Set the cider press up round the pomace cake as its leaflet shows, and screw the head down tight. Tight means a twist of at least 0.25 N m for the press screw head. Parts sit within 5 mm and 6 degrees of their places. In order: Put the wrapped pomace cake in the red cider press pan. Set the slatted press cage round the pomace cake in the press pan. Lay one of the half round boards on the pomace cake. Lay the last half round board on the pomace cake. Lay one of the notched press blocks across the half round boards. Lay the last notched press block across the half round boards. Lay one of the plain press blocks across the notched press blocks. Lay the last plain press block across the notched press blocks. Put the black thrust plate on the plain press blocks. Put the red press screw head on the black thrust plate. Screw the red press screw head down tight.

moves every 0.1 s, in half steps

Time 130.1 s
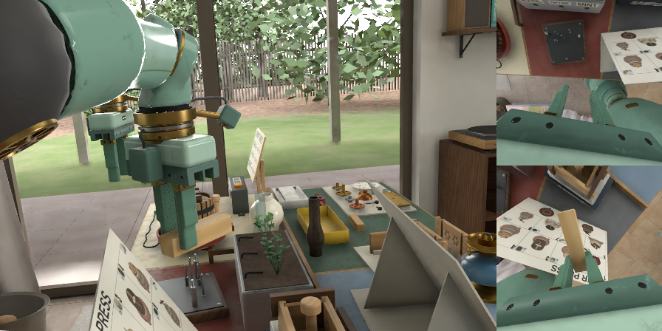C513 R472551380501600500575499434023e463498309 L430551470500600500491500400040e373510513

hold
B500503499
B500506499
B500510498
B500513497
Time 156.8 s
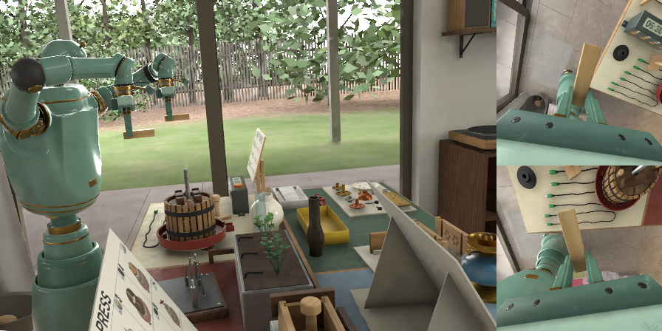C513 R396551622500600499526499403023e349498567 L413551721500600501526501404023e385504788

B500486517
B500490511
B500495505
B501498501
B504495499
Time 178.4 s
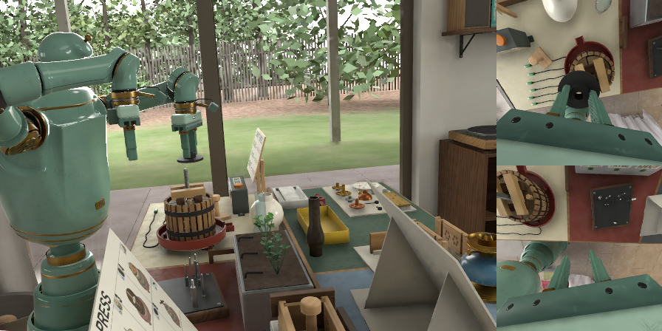C513 R422551525499600499533500406036e365505483 L449566589500600501466501406035e435519660

hold
hold
hold
L491500479
L484502459
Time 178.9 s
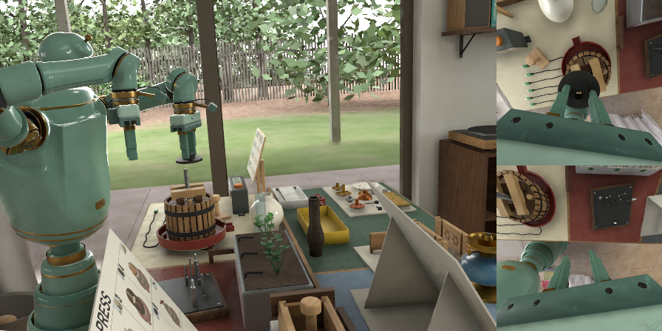C513 R422551525499600499533500406036e365506483 L449566587500600501466501406035e435519658

L485506460
L490510470
L494512487
L496512499
L499512504
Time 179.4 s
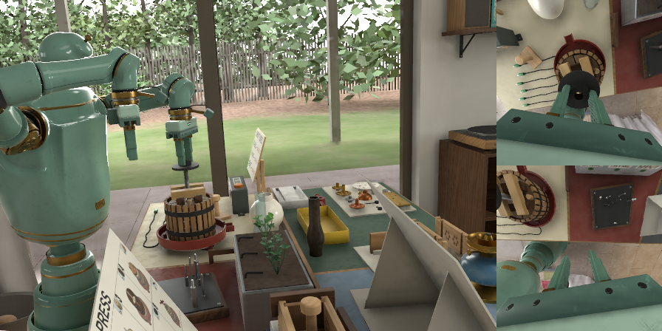C513 R422551525499600499533500406036e365506483 L447570580500600501466501406035e434521652

L499514502
L499524502
L499538504500500500500
L500546504
L499546504
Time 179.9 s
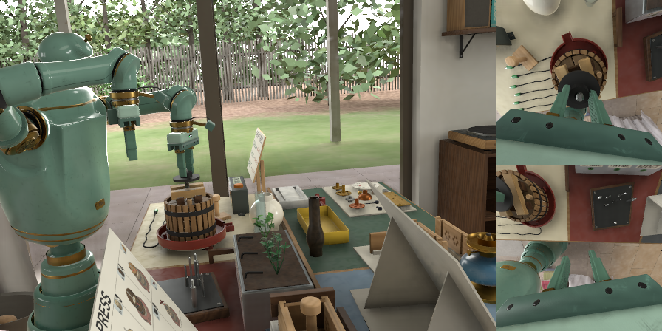C513 R422551525499600499533500406036e364506483 L447578580500600500466500406035e435527652

L499538504
L499528504
L499514504
hold
hold
L500504504500500500520
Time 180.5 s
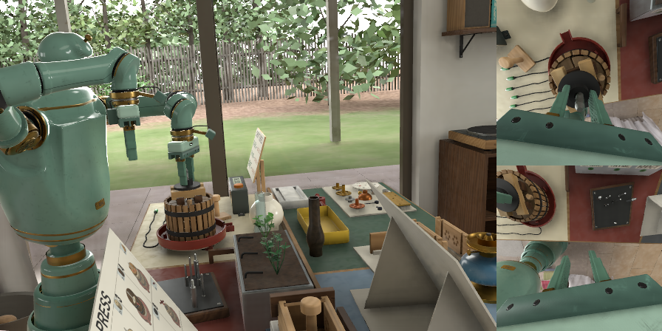C513 R422551525499600499533500406036e365506483 L446584580500600500466500406035e435531652

Le500510500
hold
hold
L498488499
L497468501
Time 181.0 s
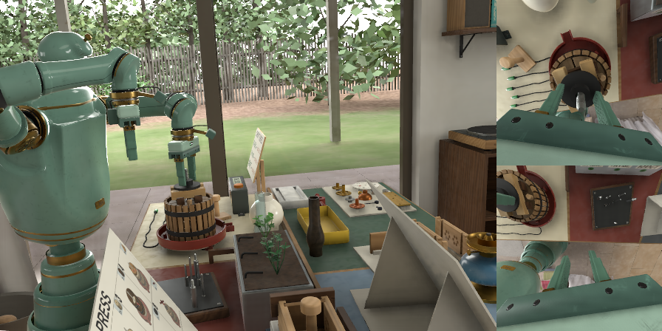C513 R422551525499600499533500406036e365505483 L447584580500600500466500406055e435531653

L497444501
L498422499
L499416515502502501500
L498424540502506501500
L496442565500510500500
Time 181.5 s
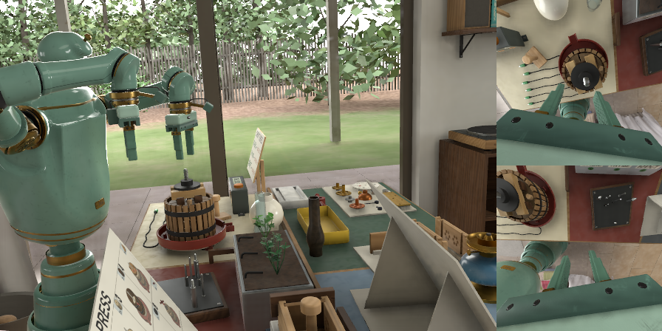C513 R422551525499600499533500406036e365505483 L446564586500600500463500407055e434518656

L495464586500514500500e507486582
L495478597499516502485e505498592
L496484599501516503500e499498592
L494482598502514501500e491494591
L492480600502514501500e485498595
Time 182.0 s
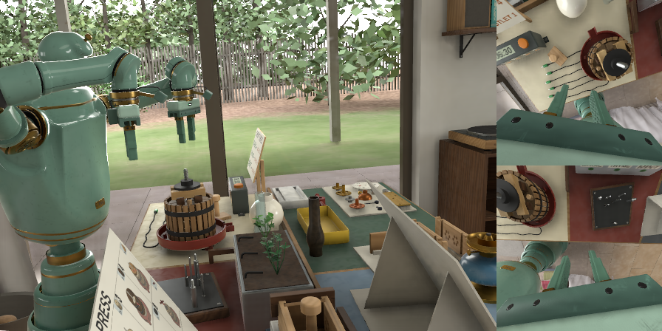C513 R422551525499600499533500406036e364505483 L445557612501600499450500413040e434516681

L491482602502516501500
L495484603502516501500
L498482600502514501500
L496484595501514503500
L497486580502512501500
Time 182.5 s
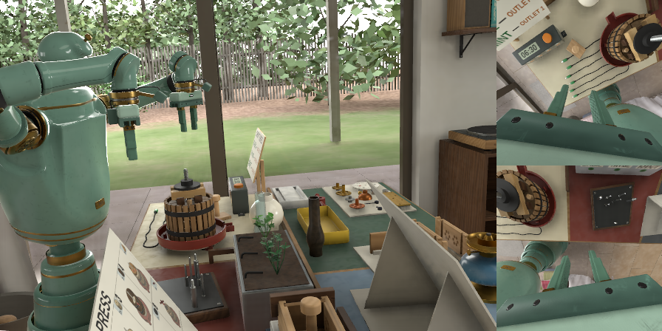C513 R421551525499600499533500406036e365505483 L444553638500600499439500421040e427516705

L500490562502510501500
L500494539e485506527
L500498517502502501500e496506509
hold
hold
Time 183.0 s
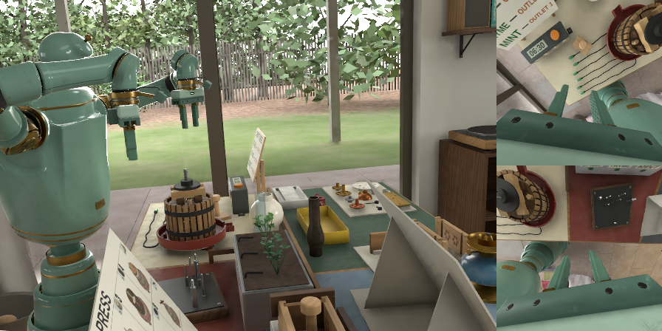C513 R422551525499600499533500406036e365506483 L444551645500600500436500423040e423517712

hold
B499501500
B497506500
B493512500
L498498506500500500500 B489518500
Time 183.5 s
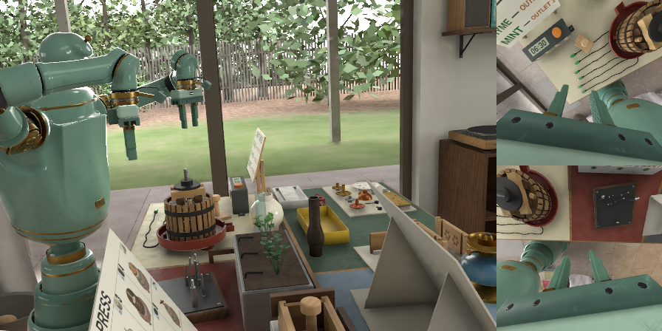C513 R420552529499600500533500406036e363506486 L443552649500600500436500423040e422517715

L496498505 B486523500
B483528500
B480533500
B477537500
B475540500
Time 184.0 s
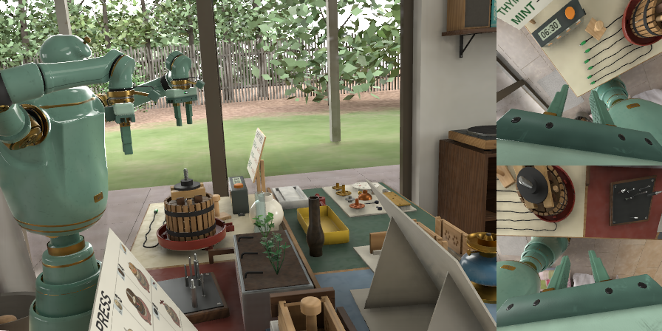C513 R414551546499600499533500406036e356506504 L436552666500600500436500423040e415517733

B474542500
B474543500
B474543500
B474543499
B475542500
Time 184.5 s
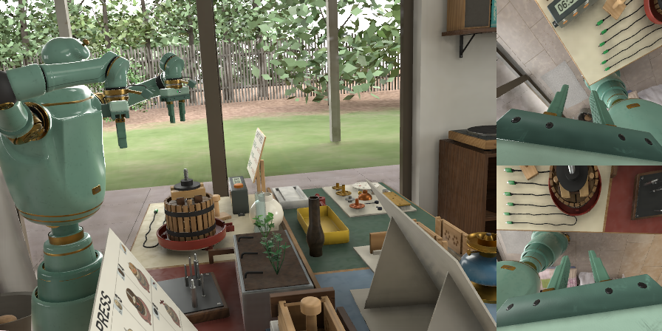C513 R402551574499600499533500406036e346506529 L425551694500600500436500423040e405517759

B476539500
B478536500
B481531500
B484527500
B487522500
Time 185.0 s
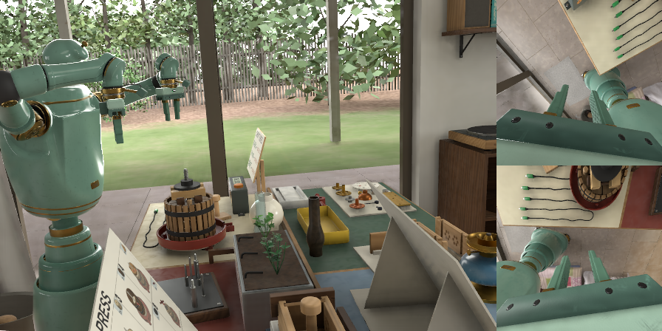C513 R395551593499600499533500406036e338505550 L417551714500600500436500423040e397517779

B490516500
B494509500
B498504499
B500504496
B500508491
